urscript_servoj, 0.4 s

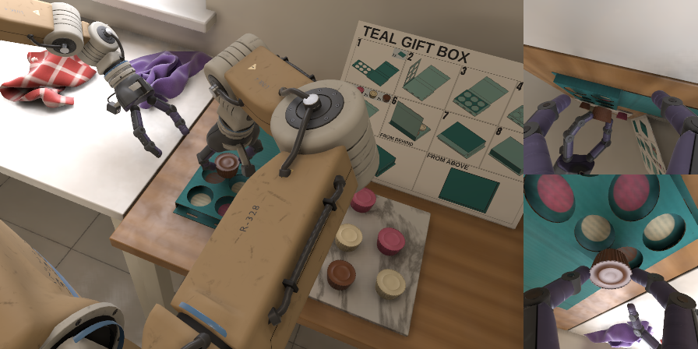R joints 105 2 -112 74 -55 10 25, 493 -29 68, 19 24 -95, -78 62 0, 44, tips 0 -31 146, 0 30 146. L joints 92 26 -128 63 -8 51 -3, 495 118 43, -7 -78 -62, 94 15 -29, 93, tips 0 55 146, 0 -55 147. Torso joints 443. Base. Camera 17 -355 710, 58 30 -76, 53 -85 6
servoj([1.8241, 0.0371, -1.9611, 1.2933, -0.9637, 0.1806, 0.4360]) # right
rq_move(165) # right
set_thumb([0.000, -0.031, 0.146]) # right
set_index([0.000, 0.030, 0.146]) # right
servoj([1.6111, 0.4618, -2.2340, 1.1047, -0.1325, 0.8846, -0.0475]) # left
rq_move(67) # left
set_thumb([0.000, 0.055, 0.146]) # left
set_index([0.000, -0.055, 0.147]) # left
set_torso([0.443])
set_base([0.000, 0.000, 0.0000])

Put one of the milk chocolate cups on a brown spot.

servoj([1.8127, -0.0289, -1.9598, 1.2426, -0.9543, 0.2030, 0.4162]) # right
rq_move(195) # right
set_thumb([0.000, -0.025, 0.145]) # right
set_index([0.000, 0.022, 0.145]) # right
servoj([1.6094, 0.4607, -2.2338, 1.1028, -0.1321, 0.8847, -0.0475]) # left
rq_move(65) # left
set_thumb([0.000, 0.056, 0.147]) # left
